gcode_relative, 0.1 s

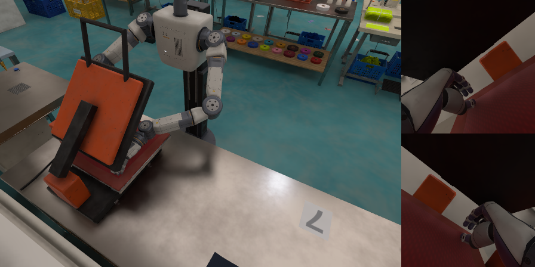R 777 -126 896, 69 1 -72, 72 1 69, 15, tips 15 31 125, 21 60 125, 4 61 125, -13 61 122, -28 63 109. L 774 124 896, 69 1 -72, -72 0 -69, 13, tips 15 -32 125, 21 -60 125, 4 -60 125, -12 -61 121, -28 -63 109. Base. Camera 1067 700 1712, -60 -33 -73, -50 87 2

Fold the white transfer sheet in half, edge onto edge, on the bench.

T1 G91 G1 X0.0 Y0.0 Z0.0 A0.0 B0.0 C0.0 S12.6
